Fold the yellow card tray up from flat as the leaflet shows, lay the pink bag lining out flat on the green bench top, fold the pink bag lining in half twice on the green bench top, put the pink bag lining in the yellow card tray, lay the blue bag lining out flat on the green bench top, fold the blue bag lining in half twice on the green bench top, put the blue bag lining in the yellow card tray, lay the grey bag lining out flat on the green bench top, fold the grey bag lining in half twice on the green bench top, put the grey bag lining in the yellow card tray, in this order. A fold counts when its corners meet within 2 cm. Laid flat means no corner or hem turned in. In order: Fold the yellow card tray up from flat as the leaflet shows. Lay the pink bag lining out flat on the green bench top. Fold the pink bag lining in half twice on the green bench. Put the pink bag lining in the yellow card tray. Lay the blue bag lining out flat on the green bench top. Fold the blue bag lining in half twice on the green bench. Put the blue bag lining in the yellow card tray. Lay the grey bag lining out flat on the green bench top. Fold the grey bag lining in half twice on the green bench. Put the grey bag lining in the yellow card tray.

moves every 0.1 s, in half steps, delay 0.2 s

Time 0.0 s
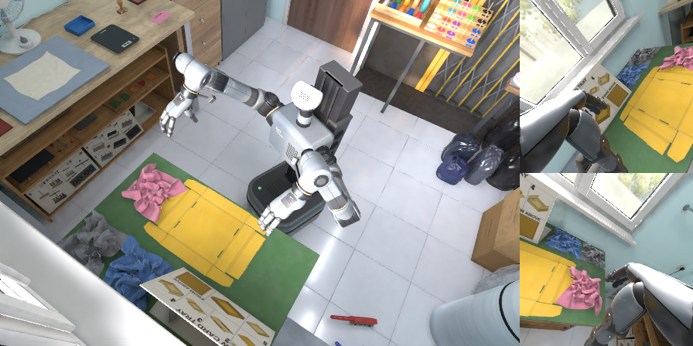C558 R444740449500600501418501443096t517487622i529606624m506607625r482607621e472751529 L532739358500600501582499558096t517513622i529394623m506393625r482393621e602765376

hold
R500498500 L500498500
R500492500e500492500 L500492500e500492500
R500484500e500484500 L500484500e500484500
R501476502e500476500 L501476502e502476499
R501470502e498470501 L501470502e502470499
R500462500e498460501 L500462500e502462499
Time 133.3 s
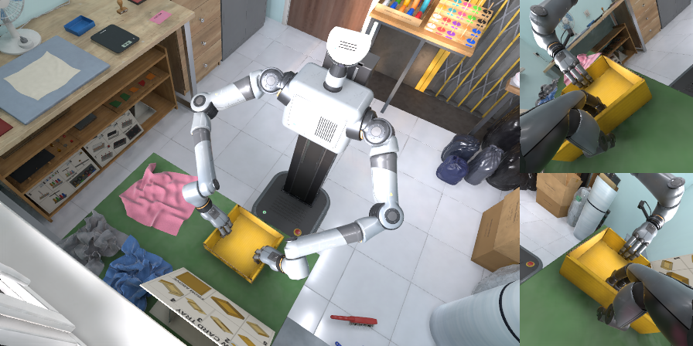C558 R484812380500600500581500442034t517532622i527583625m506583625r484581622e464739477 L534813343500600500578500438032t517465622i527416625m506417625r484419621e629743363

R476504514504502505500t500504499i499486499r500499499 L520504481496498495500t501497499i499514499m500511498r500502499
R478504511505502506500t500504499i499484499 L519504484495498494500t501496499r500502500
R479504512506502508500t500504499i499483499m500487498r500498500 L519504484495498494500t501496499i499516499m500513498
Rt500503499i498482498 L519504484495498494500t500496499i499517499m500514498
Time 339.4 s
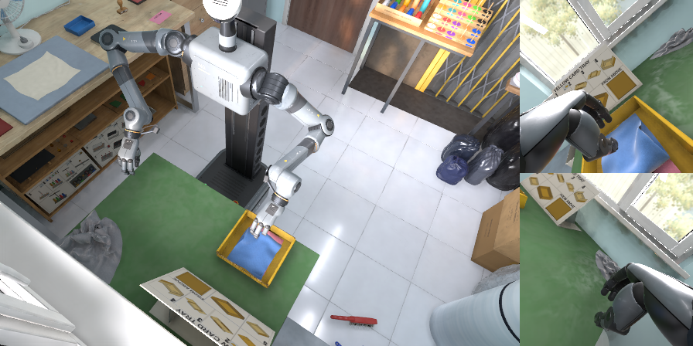C558 R388794432494598479472478406031t517523623i526570625m506570625r487540567e364725544 L517785368485596477553527580029t517476624i526430625m506430624r487459566e584760470

R458498456496524502500 L397486530505496497500
R465500455496516502500e502516459 L399494536504500498500
R473502453496510502500e502514459 L399504540502506499500
R481502451496504502500e504514462 L403512543499512503500
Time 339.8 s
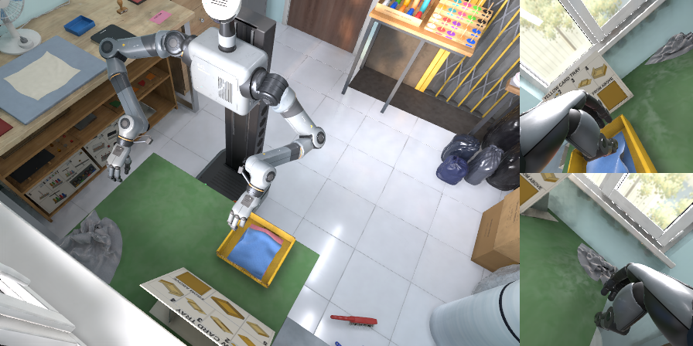C558 R379794423489597479456476413031t517523623i526571625m506570625r487540567e364729536 L495781374489598481551522583029t517476623i526431625m506431624r487459567e575767460

R485504452496498502500e507516463 L405520546497516504500
R489502450495496503500e507514463 L406522550497518504500
R489504450495496503500 L406522550497518504500
R489504450496496502500 L407522547497518504500
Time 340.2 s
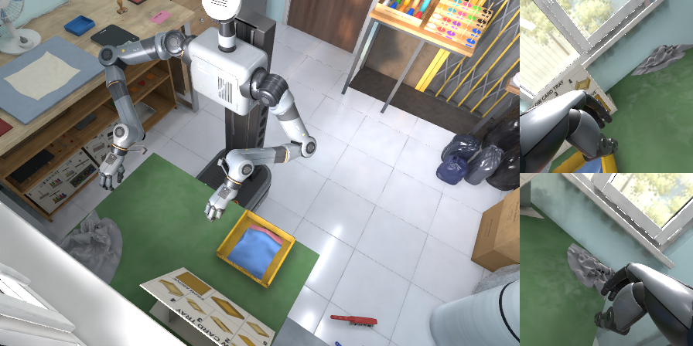C558 R374794412488597477455474414031t517523623i526571625m506570625r487540567e365732528 L474784384486597481558523578029t517476623i526431625m506431624r487459567e566772456

R487504451496496502500 L407522547497518504500
R489502450495496503500 L407524547497516504500
R491502453 L413520545497516504500
R493502472498498501500 L445512529
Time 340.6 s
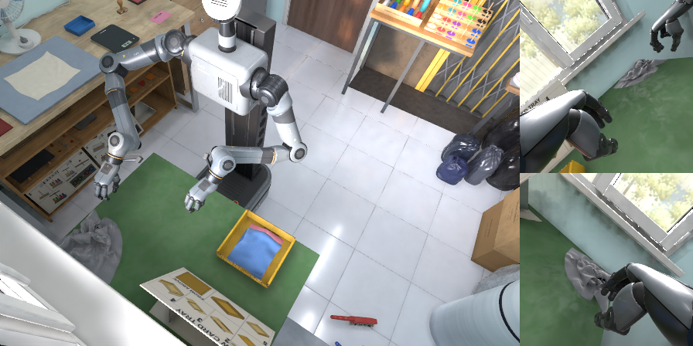C558 R372795401487596474458471414031t517523623i526571625m506570625r487540567e368735520 L453789394482597481567526570029t517476623i526431625m506431624r487459567e555777454

L481504511
R501498502498500501500
hold
hold
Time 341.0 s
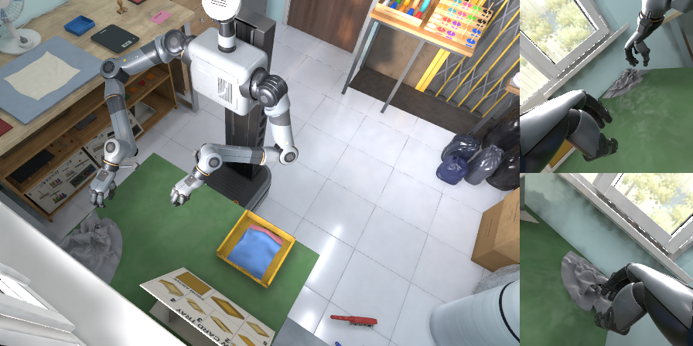C558 R371796396487595473460470414031t517523623i526571625m506570625r487540567e369736518 L444791399480596481570527566029t517476623i526431625m506431624r487459567e551779453

L499500498
hold
R500500500
R499500498
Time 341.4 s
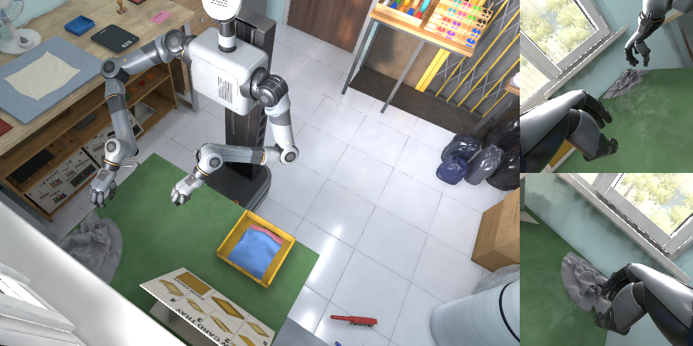C558 R371795396487595472460469414031t517523623i526571625m506570625r487540567e368736518 L444791399480596481570527566029t517476623i526431625m506431624r487459567e551779453

hold
hold
hold
R485514460487500506500
R471530423475500512500e542560453
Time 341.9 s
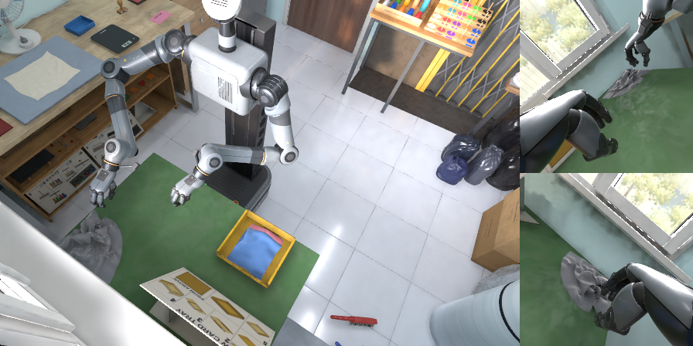C558 R371796396487595472460469414031t517523623i526571625m506570625r487540567e369736517 L444791399480596481570528566029t517476623i526431625m506431624r487459567e551779453

R470552415471500514500e563580447
R474562428473500513500e578586451
R486570462481500507500e572572465
R500566496e551552486
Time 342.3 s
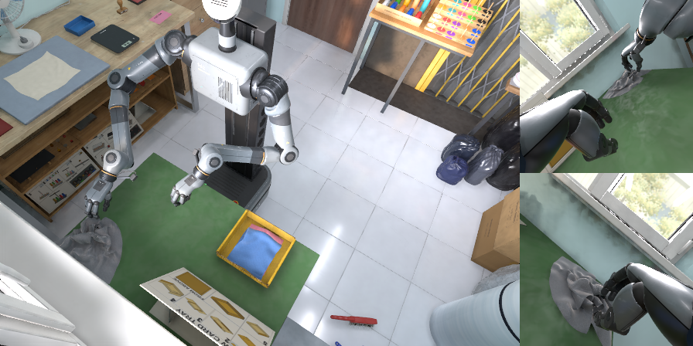C558 R365803381480588457463453420031t517523623i526571625m506571625r487540567e381751507 L444791399480596481570527566029t517476623i526431625m506431624r487459567e551779453

R524540526498498501500e515530522
R545516547502496499500e486512549
R558512556504494498500t500494501e477506558
R566510553505494497500t499492502
